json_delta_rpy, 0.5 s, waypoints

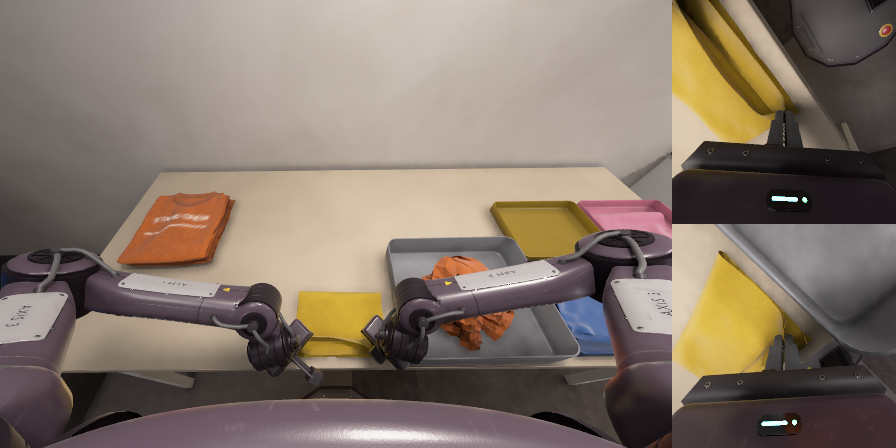R 290 -115 30, 21 8 -98, -67 -72 -20, 3. L 281 92 27, 21 -6 -98, -72 67 -20, 2. Base. Head 0 50. Camera 130 -15 698, 64 1 -77, 0 -100 -1

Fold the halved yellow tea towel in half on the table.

{"right": {"position": {"x": -4.8, "y": -5.1, "z": -5.1}, "rotation": {"roll": -0.4, "pitch": 0.0, "yaw": 0.0}, "grip": 0.20}, "left": {"position": {"x": -4.4, "y": 3.3, "z": -0.7}, "rotation": {"roll": 0.1, "pitch": 0.0, "yaw": -0.2}, "grip": 0.20}, "base": {"forward": 0.1, "left": 0.0, "turn_left": 0.0}}
